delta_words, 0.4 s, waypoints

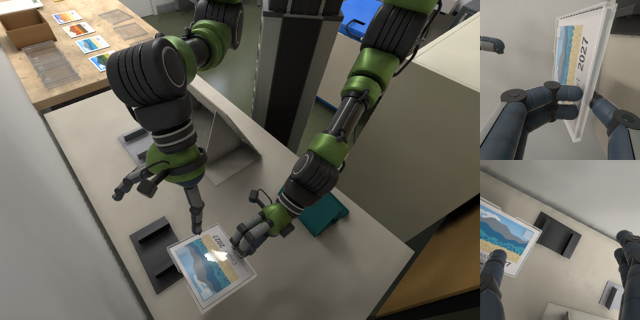R -123 410 213, -36 91 -23, -90 -27 34, 126, tips 0 -75 146, 12 74 147, -12 74 147. L 8 513 173, -80 8 -60, 13 99 -4, 2, tips 0 32 149, 12 13 125, -12 13 125. Base. Camera 654, 4 78 63, 100 -5 0

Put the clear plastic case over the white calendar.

R right 22 up 22 near 13 tipnear 1 ccw 43 tipleft 21t500500501i500500500m500500500 L right 26 up 60 near 53 tipnear 11 ccw 3 tipleft 7 close 2t500482497i500508493m500508493 B500500500
